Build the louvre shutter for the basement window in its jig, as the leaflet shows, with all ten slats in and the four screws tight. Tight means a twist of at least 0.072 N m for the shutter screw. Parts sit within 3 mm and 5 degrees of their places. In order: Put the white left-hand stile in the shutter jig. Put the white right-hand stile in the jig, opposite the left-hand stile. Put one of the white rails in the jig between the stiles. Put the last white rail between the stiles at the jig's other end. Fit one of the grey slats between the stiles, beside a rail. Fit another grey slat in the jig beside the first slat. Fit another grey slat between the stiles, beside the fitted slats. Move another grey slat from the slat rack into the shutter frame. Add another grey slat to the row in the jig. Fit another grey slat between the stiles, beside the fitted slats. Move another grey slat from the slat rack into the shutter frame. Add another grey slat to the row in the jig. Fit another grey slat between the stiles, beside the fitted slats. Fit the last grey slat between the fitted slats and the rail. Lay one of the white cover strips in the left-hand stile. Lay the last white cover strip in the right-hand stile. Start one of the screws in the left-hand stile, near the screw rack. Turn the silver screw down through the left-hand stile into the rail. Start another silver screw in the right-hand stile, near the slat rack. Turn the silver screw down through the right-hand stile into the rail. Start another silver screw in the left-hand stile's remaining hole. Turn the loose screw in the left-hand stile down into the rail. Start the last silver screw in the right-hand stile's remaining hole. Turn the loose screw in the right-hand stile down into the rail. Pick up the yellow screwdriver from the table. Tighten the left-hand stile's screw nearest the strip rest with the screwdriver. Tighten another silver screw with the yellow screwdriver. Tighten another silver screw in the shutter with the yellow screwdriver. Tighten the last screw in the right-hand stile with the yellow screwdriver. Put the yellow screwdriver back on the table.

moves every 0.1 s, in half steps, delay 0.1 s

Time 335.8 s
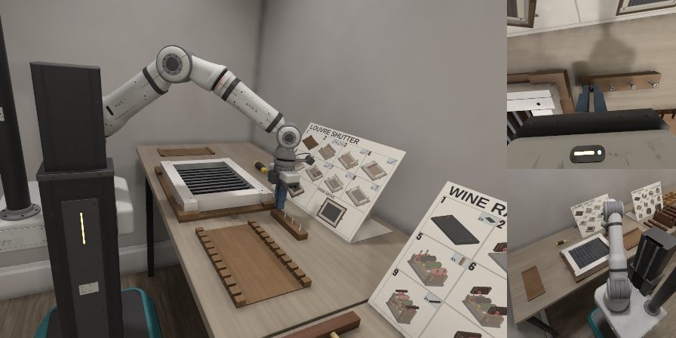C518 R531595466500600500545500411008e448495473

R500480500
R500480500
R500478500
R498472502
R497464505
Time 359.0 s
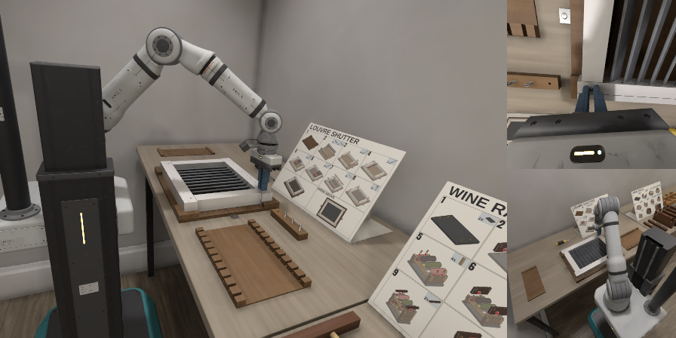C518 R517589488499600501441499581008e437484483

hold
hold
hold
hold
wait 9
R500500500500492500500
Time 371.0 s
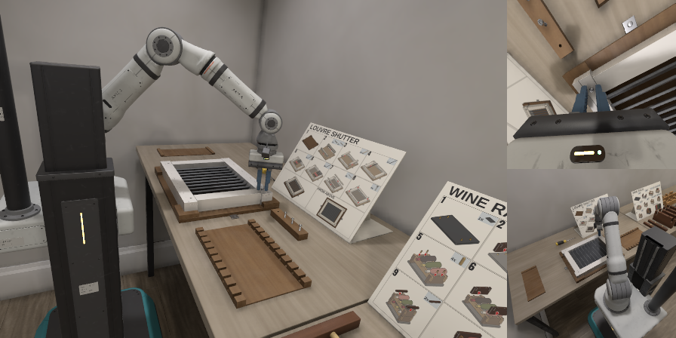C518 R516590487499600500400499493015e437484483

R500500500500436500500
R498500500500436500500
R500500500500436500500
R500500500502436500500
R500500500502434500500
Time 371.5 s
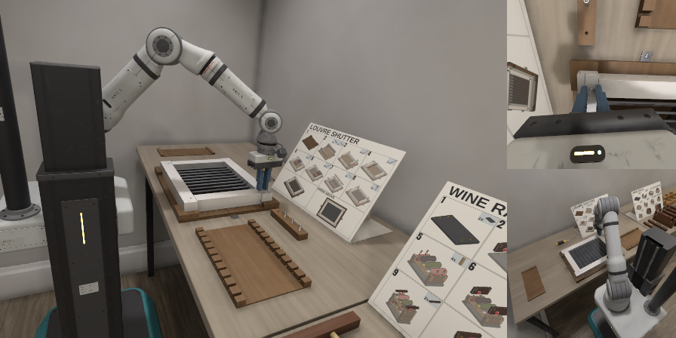C518 R516589487499600500420499440015e437484483

R500500500500434500500
R500500500500436500500
R498500502500436500500
R498500500500436500500
R500498500500436500500
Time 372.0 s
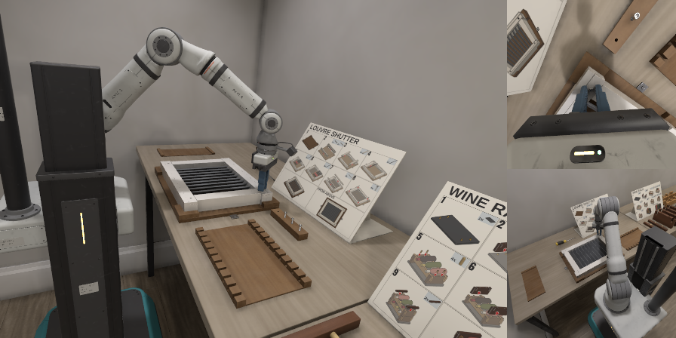C518 R516590486499600500467500406015e437484483

R500500500500436500500
R500500500500436498500
R500500500500436498500
R500498500502436500500
R500500500500434500500
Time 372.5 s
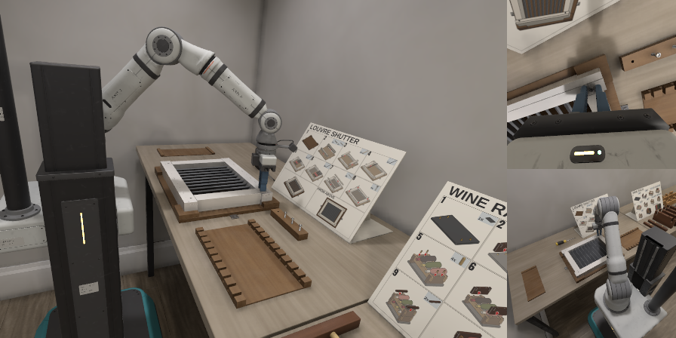C518 R517590486500600500524500403015e437484483

R500500500500442500500
R500500500500466500500
hold
R500500500
hold
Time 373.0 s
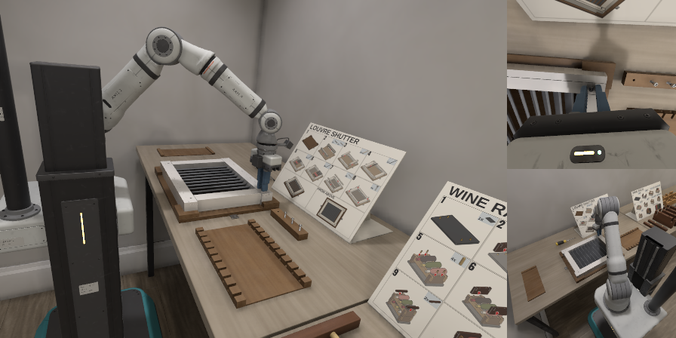C518 R517590486500600500559500419015e437484483

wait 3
R500500500500500500495
hold
R500500500500500500496
R500498500500500500497
hold
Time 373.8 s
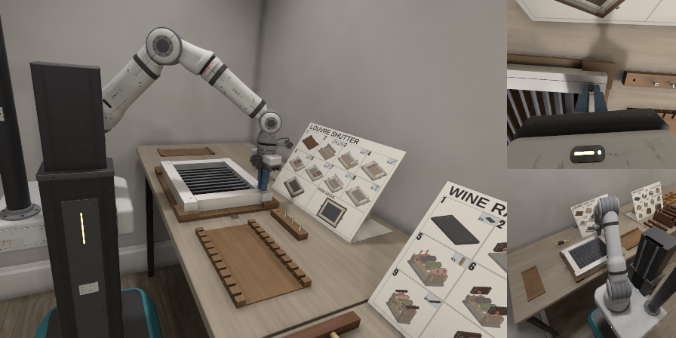C518 R517590486500600500558500419009e437484483

hold
R500498500500500500497
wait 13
R500500500500510500500
R500500500500540500500
R500500500500568500500
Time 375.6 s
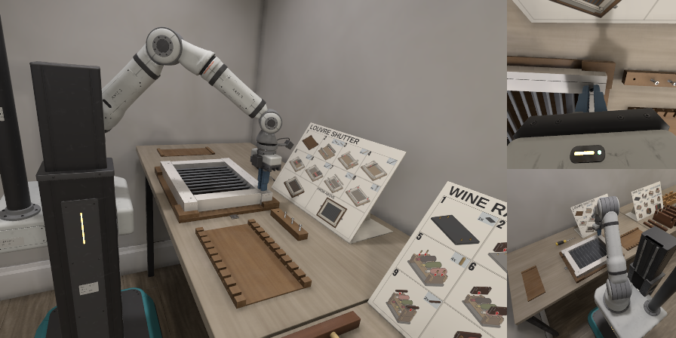C518 R517590486500600500554501416008e437484483

R500500500500582500500
R500500500498584500500
R500500500498582500500
R500500500500582500500
R500500500500584500500
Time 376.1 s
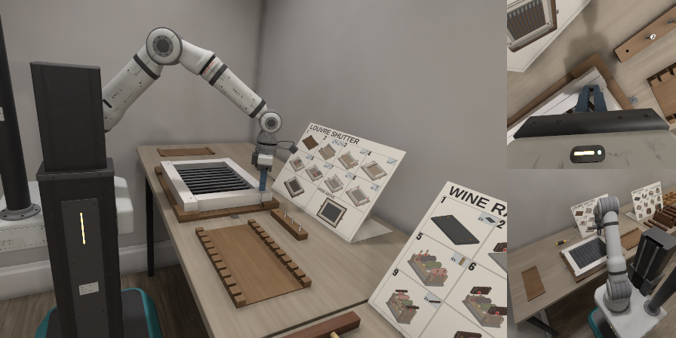C518 R517590486500600500485500401008e437484483

R500500500500584502500
R500500500500584502500
R500500500500584500500
R500500500498582500500
R500500500500582500500
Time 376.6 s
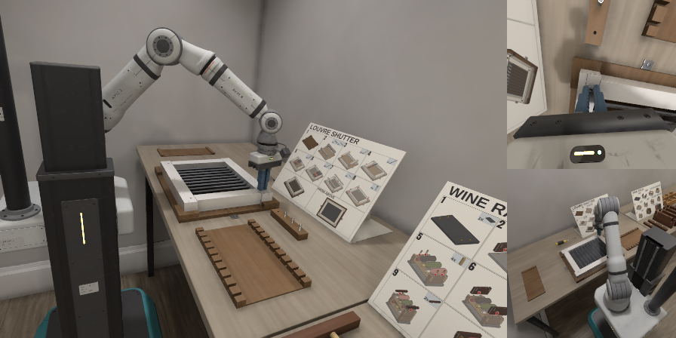C518 R516590487499600500421500438008e437484483

R500500500500584500500
R500500500500584500500
R500500500498582500500
R500500500498582500500
R500500500500584500500
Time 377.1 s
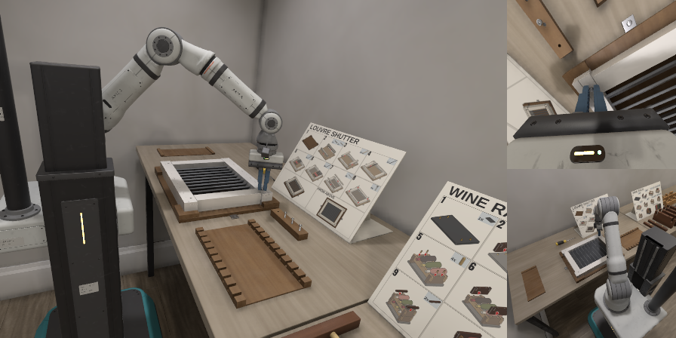C518 R516590487499600500400499508008e437484483

R500500500500584500500
R500500500500584500500
R500500500500582502500
R500500500500574502500
R500500500500544500500
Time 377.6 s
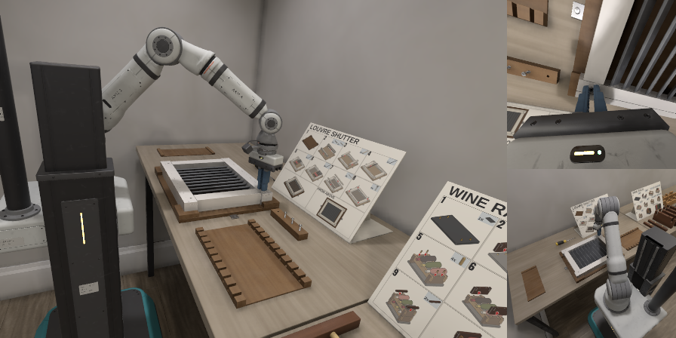C518 R517590488499600501432498573008e437484482

hold
hold
R500500500500500500507
hold
hold
hold
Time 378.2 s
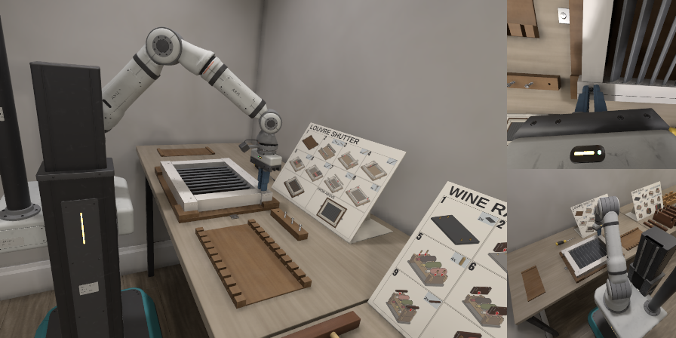C518 R517590488499600501442499581008e437484482

hold
hold
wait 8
R500500500500492500500
R500500500500470500500
R500500500500448500500
